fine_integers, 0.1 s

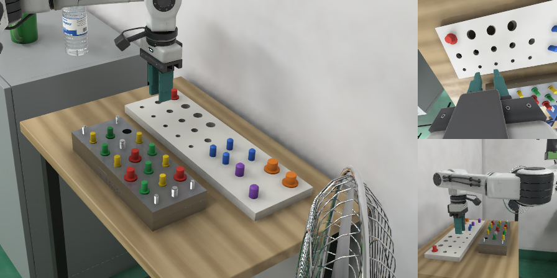R 795 158 893, -1 -1 -100, 0 -100 1, 29. Base. Camera 120 -882 1560, 52 66 -54, 80 -59 5
79500,15758,89301,31351,-4,-114,2872,0,0,0

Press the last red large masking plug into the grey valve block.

83467,18908,89160,31393,-10,-15,2872,-5,2,1
